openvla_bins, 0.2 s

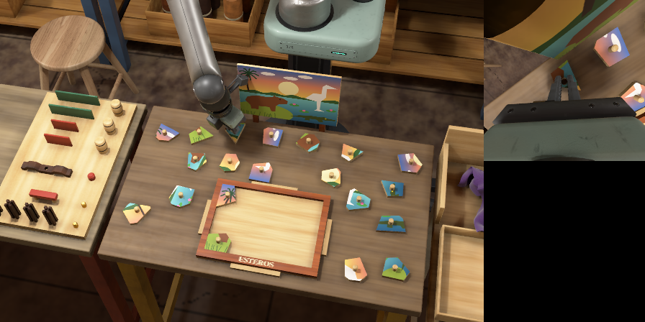R -26 -90 1854, 24 39 89, 73 53 -42, 11. Base. Camera 1480, -5 -58 -81

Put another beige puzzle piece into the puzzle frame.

128 128 128 127 128 128 19 128 128 128
